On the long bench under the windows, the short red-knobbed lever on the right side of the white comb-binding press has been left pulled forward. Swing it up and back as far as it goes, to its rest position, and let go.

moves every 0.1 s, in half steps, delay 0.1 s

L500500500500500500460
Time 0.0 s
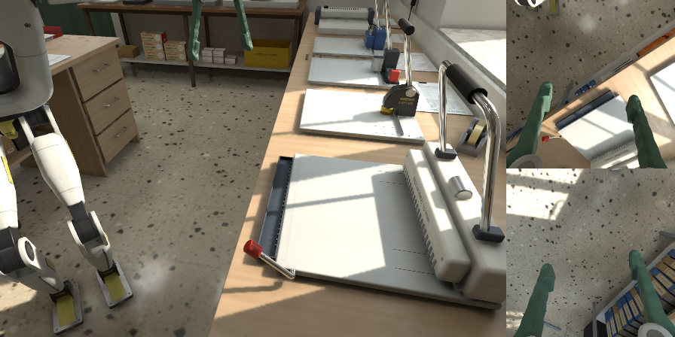C537 R301558276500600500584500555124e240456311 L481553430500600500584500555124e460459498

L497504487499502498460e497490489
L494512467498508491460e499482473
L491522444498514485500e504480452
L491530421496518483460
L492536409495520478460
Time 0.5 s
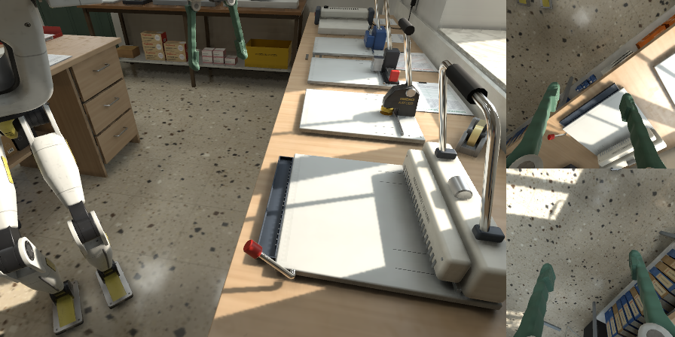C537 R301558276500600500584500555124e240456311 L480557421508600499587494549095e461455492

L492538403494522476471
L492540401492524473500
L494542400492524473500e516506397
L496542400492526473500e529532400
L500542401492526473500e537552404
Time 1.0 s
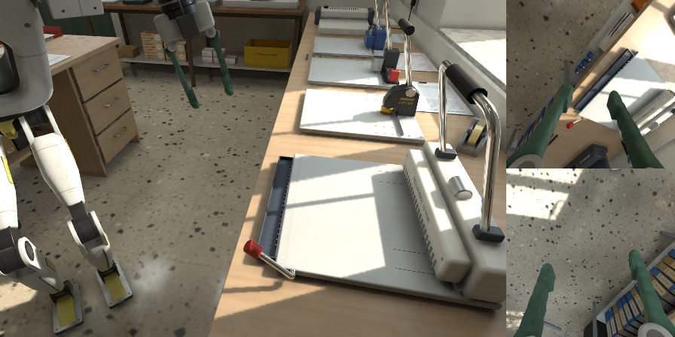C537 R301558276500600500584500555124e240456311 L478569393531595491592472528059e466454460

L504542404492526473500e534562405
L505544408492526473500e531572409
L506542411493526471500e524574411
L510542412493526471500e517574416
L513542415493526471500e509568422
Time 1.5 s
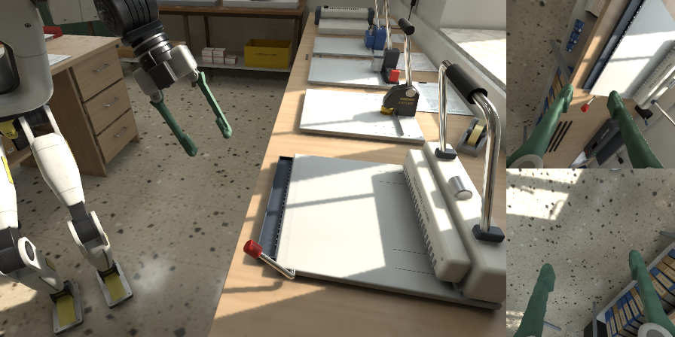C537 R301558276500600500584500555124e240456311 L479579371548585479588454510059e472468439

L516542420493526471500e504568429
L516542421493526471500e503570439
L520542422493526471500e509582455
L522538429492524473500e513582472
L521536439494522476500e512574486
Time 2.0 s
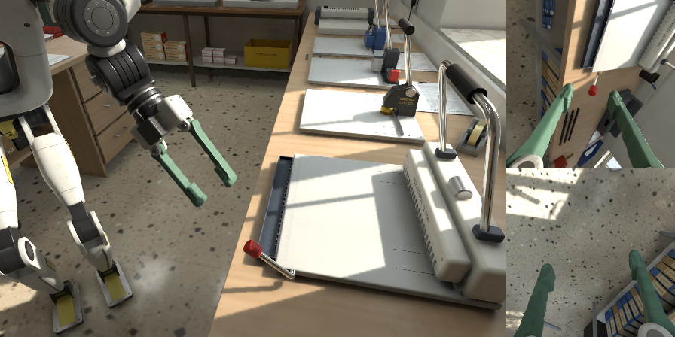C537 R301558276500600500584500555124e240456311 L483591349560571463575434494059e474487421

L520528452495520478500e514562495
L518520463496516483500e516554508
L512510478497510489500e515540514
hold
hold
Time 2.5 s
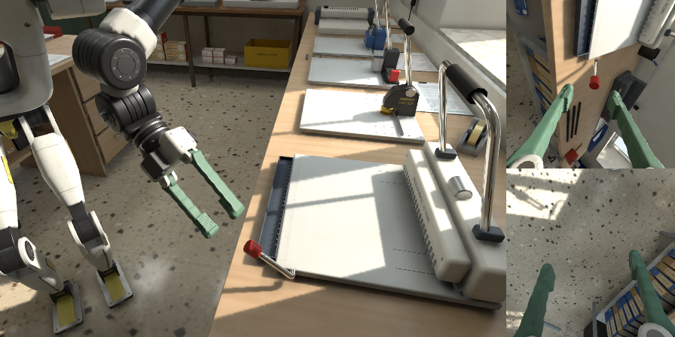C537 R301558276500600500584500555124e240456311 L487597339564561453563424487059e477502420

L502498500498500500500
hold
L512508493e508516510
L531518483e513530522
L548530475e513532522
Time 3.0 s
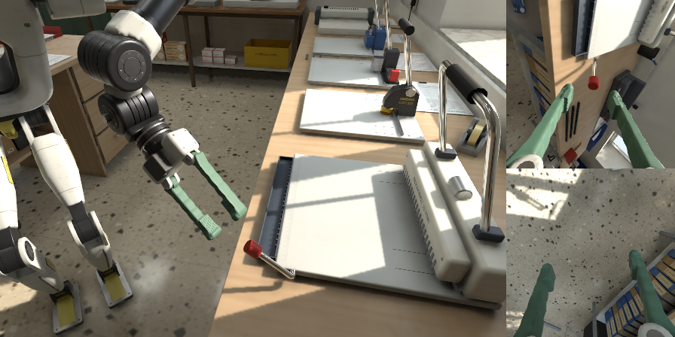C537 R301558276500600500584500555124e240456311 L489598338564560453563423487059e478504421

L553538468
L545534470
L531522477
L516512487
hold
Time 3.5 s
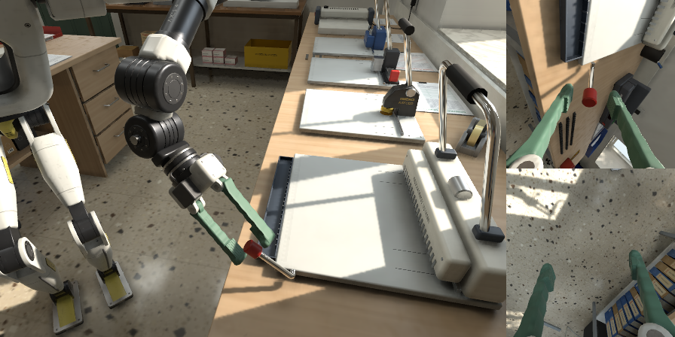C537 R302558276500600500584500555124e240456311 L500605332564560453563423488059e479510422

hold
hold
L500500500500502500460
L500500500500502500460
L500500500500500500460
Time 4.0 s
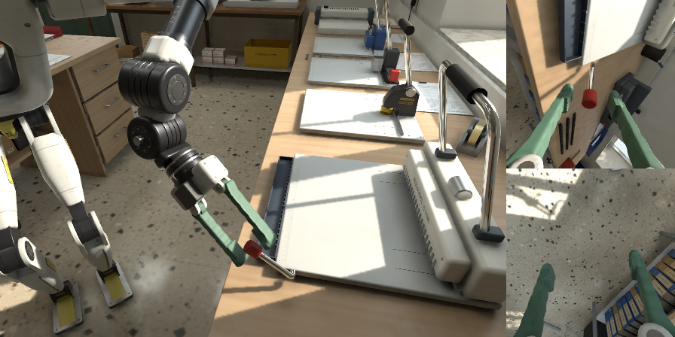C537 R301558276500600500584500555124e240456311 L500606332564560452563423487056e479510423

L500500500500500500465
hold
hold
hold
hold
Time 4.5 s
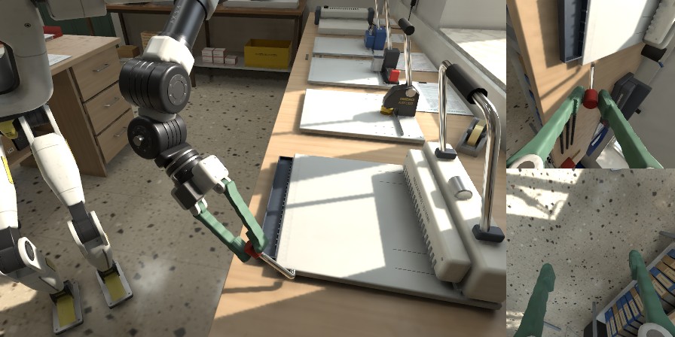C537 R301558276500600500584500555124e240456311 L500606332564560452563423487023e479510423

L500500500500500500490
L504496499500500506500
L509492498500502515500
L515488498500504525500
L519484497498506531500
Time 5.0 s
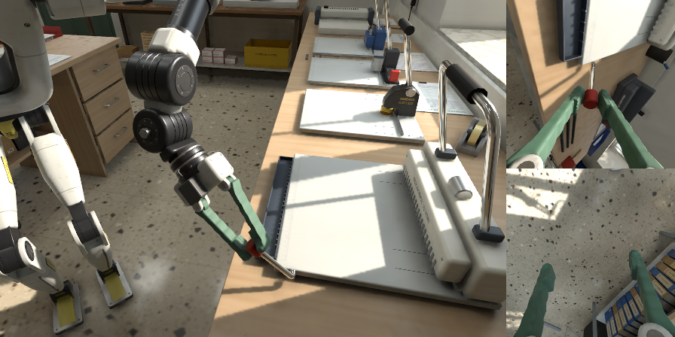C537 R301558276500600500584500555124e240456311 L502604331556567451570430485022e481508428

L522482495497506534500
L524482496499504537500
L526484494499504537500
L526486494497504534500
L526488494497502534500
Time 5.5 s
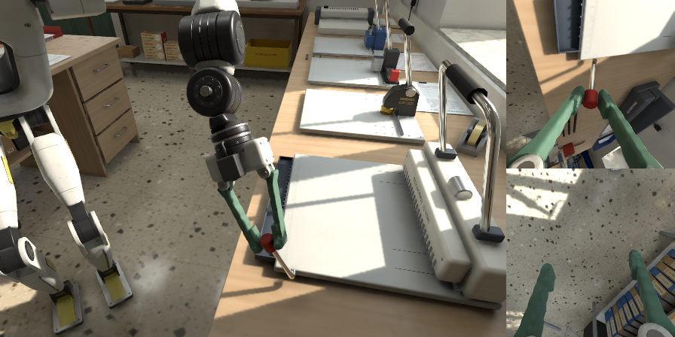C537 R301558276500600500584500555124e240456311 L507601330530580448588456481022e483505437

L528490495497502534500
L528492495497502536500
L530492495496500534500
L528494495497500530500
L526496496498498526500
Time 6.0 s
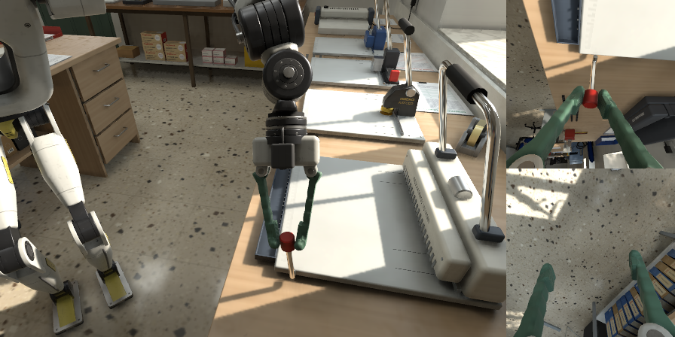C537 R302558276500600500584500555124e240456311 L513598329499584445597488480022e484507437

L519498497498498522500
L515498498500498515500
L510498501500498508500
hold
hold
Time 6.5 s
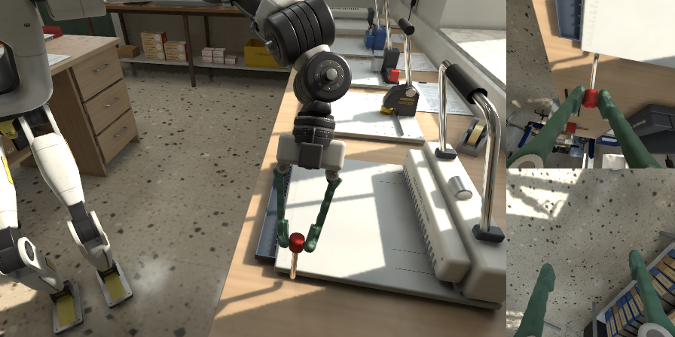C537 R301558276500600500584500555124e240456311 L516598328485582445598503479022e482511430

L510498501500498500537
L506498500
L504498501
hold
L499500504
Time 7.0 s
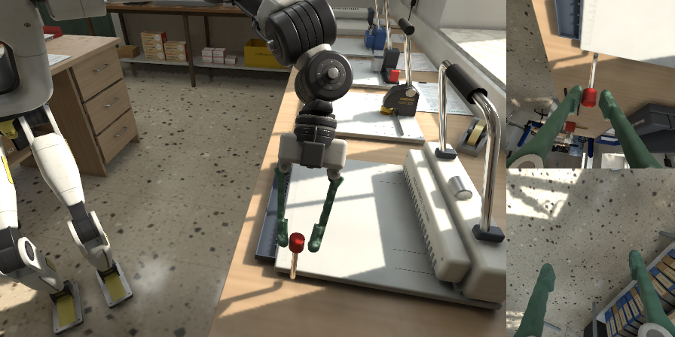C537 R302558276500600500584500555124e240456311 L517598328486582444598503480043e482511430

L499488510
L500472523
L500454541
L496440557
L484438572
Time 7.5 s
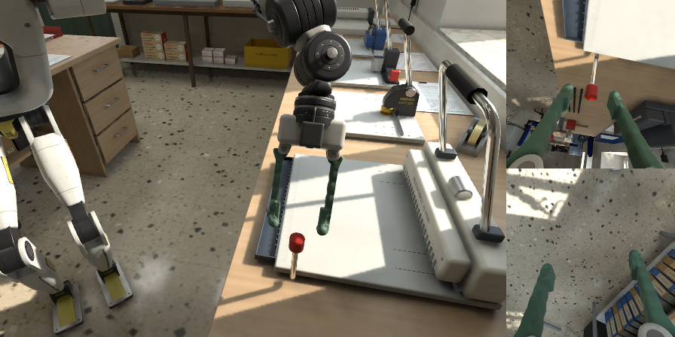C537 R302558276500600500584500555124e240456311 L517591335486582444598503480060e483507437

L470446577e516474601
L466462568e510486589
L470476552e506494567
L482490529
L494498509
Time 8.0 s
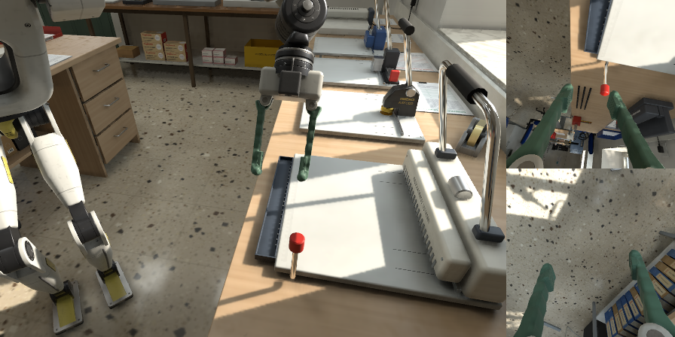C537 R301558276500600500584500555124e240456311 L509579352487582444598503481060e486501462

hold
hold
hold
hold
hold
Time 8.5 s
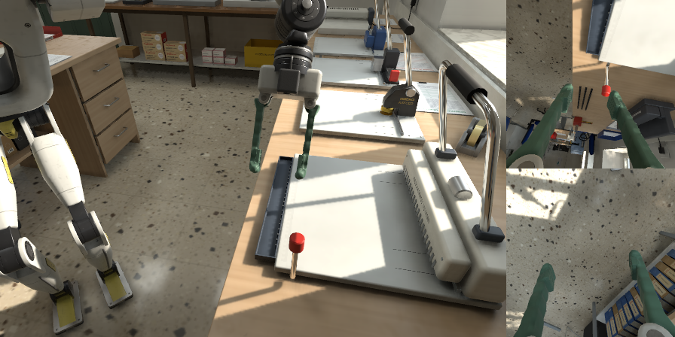C537 R302558276500600500584500555124e240456311 L509579352486582445598503480060e486500461

hold
hold
hold
hold
hold
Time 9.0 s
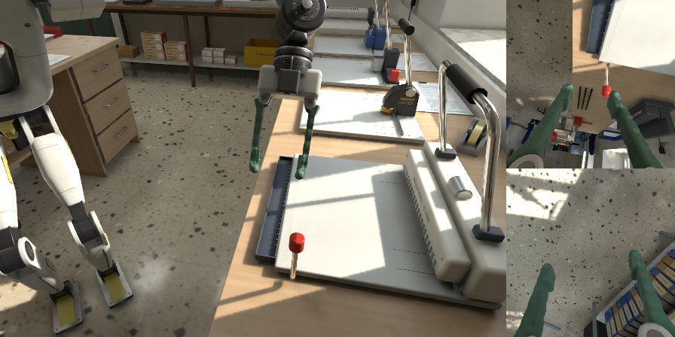C537 R302558276500600500584500555124e240456311 L509580352486582445598503480060e486500461

done
